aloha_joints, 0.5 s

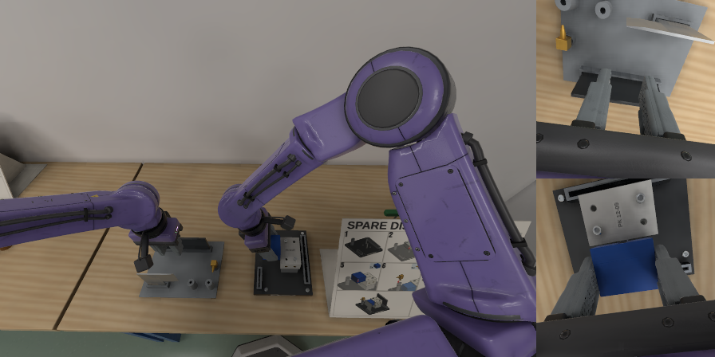R joints 130 -4 36 110 -32 -64 14, 378 -93 116, -9 -33 -94, -96 26 0, 58. L joints 123 41 44 120 -59 -69 70, 422 169 141, 0 0 -100, 26 97 0, 32. Torso joints 843. Base. Camera 126 -19 706, 63 -16 -76, -24 -97 0
[2.150, 0.712, 0.762, 2.096, -1.031, -1.208, 1.221, 0.34, 2.274, -0.064, 0.635, 1.927, -0.566, -1.113, 0.242, 0.61, 0.843, 0.000, 0.000, 0.000]

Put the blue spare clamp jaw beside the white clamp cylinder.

[2.151, 0.712, 0.761, 2.097, -1.031, -1.208, 1.222, 0.34, 2.257, -0.074, 0.626, 1.915, -0.575, -1.101, 0.241, 0.51, 0.843, 0.000, 0.000, 0.000]
